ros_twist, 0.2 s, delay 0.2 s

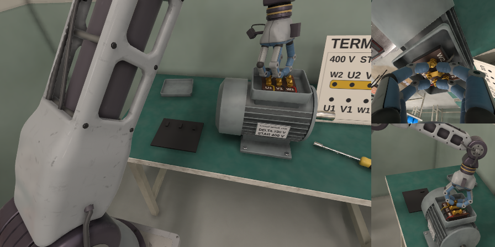R 824 -317 232, -27 -15 -95, 83 -53 -16, 12, tips 19 -14 131, 18 14 131, -18 13 130, -18 -13 131. Base. Camera 275 -215 535, 70 23 -68, 25 -96 -7

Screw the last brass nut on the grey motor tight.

twist: {linear: {x: 0.031, y: -0.001, z: -0.002}, angular: {x: 0.11, y: -0.01, z: 1.79}}
gripper: {position: 0.012}
thumb: {thumb_x: 0.000, thumb_y: 0.000, thumb_z: 0.000}
index: {index_x: 0.000, index_y: 0.000, index_z: 0.000}
middle: {middle_x: 0.000, middle_y: 0.000, middle_z: 0.000}
ring: {ring_x: 0.000, ring_y: 0.000, ring_z: 0.000}
cmd_vel: {linear: {x: 0.000, y: 0.000}, angular: {z: 0.00}}
